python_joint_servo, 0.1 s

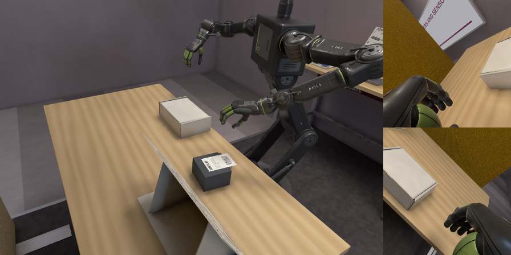R joints 34 70 -31 134 65 -69 24, 394 -229 216, 2 1 -100, 86 51 2, 59, tips 15 10 124, 21 84 125, 4 84 125, -12 85 122, -28 87 110. L joints 62 110 -96 126 39 6 36, 361 379 183, 41 -16 -90, -82 36 -44, 31, tips 15 -24 124, 21 -70 125, 4 -71 125, -12 -71 121, -27 -73 109. Torso joints 471. Base. Camera 677 1245 729, -16 -83 -53, -99 17 3
right.servo_j([0.587, 1.216, -0.542, 2.333, 1.138, -1.211, 0.414])
right.gripper.move(0.059)
right.move_thumb(0.015, 0.010, 0.124)
right.move_index(0.021, 0.084, 0.125)
right.move_middle(0.004, 0.084, 0.125)
right.move_ring(-0.012, 0.085, 0.122)
right.move_little(-0.028, 0.087, 0.110)
left.servo_j([1.090, 1.922, -1.678, 2.202, 0.674, 0.097, 0.629])
left.gripper.move(0.031)
left.move_thumb(0.015, -0.024, 0.124)
left.move_index(0.021, -0.070, 0.125)
left.move_middle(0.004, -0.071, 0.125)
left.move_ring(-0.012, -0.071, 0.121)
left.move_little(-0.027, -0.073, 0.109)
torso.move(0.471)
base.move(0.000, 0.000, 0.000)

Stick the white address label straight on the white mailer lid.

right.servo_j([0.584, 1.216, -0.544, 2.333, 1.134, -1.208, 0.414])
right.gripper.move(0.060)
right.move_thumb(0.015, 0.009, 0.124)
left.servo_j([1.265, 1.963, -1.960, 2.060, 0.749, 0.367, 0.461])
left.gripper.move(0.032)
left.move_index(0.021, -0.071, 0.126)
left.move_middle(0.004, -0.070, 0.126)
left.move_little(-0.027, -0.073, 0.110)
torso.move(0.473)
base.move(0.000, 0.000, 0.001)
